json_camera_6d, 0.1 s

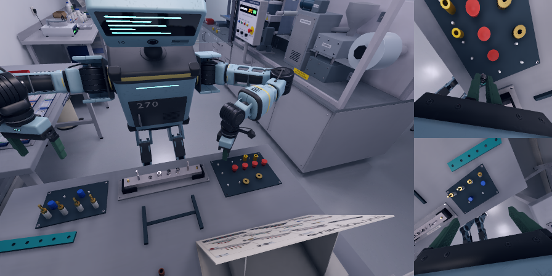R -503 46 603, -5 77 63, -100 -7 1, 110. L 80 76 843, -5 77 63, -37 57 -73, 14. Base. Camera 657, 6 -77 -63
{"right": {"position": [-0.503, 0.046, 0.603], "rotation": [-0.050, 0.628, -0.777, -0.997, -0.072, 0.006], "gripper": 0.110}, "left": {"position": [0.080, 0.076, 0.843], "rotation": [0.929, 0.272, -0.252, -0.367, 0.575, -0.732], "gripper": 0.014}, "base": [0.000, 0.000, 0.000]}

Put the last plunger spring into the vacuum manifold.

{"right": {"position": [-0.503, 0.046, 0.603], "rotation": [-0.050, 0.628, -0.777, -0.997, -0.071, 0.007], "gripper": 0.110}, "left": {"position": [0.039, 0.063, 0.811], "rotation": [0.931, 0.272, -0.244, -0.361, 0.581, -0.730], "gripper": 0.000}, "base": [0.000, 0.000, 0.000]}
